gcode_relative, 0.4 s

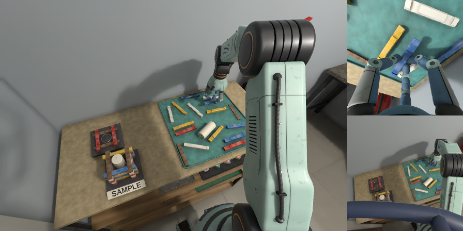R 514 -233 948, 0 0 -100, 100 4 0, 16, tips 0 -19 147, 12 9 145, -10 9 146. Base. Head -22 51. Camera 42 181 1533, 59 -23 -77, -37 -93 0

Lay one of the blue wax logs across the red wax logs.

G91 G1 X4.1 Y91.8 Z15.4 A-0.2 B0.7 C-0.5 S1.1
M100 (index) -1.8 -0.5 -0.8
M100 (middle) 1.3 0.8 -0.5
